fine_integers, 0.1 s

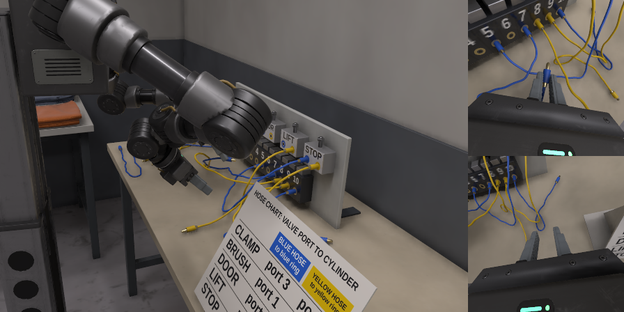R 349 -166 196, 69 13 -71, 18 -98 0, 30. L 490 181 131, 51 -40 -76, -61 -79 1, 14. Base. Camera 155 -1164 687, 24 90 -37, 97 -25 3
34871,-16564,19563,-28291,-2586,-11662,2958,48958,18113,13077,26108,-8795,9496,1359,0,0,0

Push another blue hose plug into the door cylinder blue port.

34802,-16575,19584,-28290,-2589,-11671,2958,51391,20901,17164,27689,-5738,10110,0,5,0,0
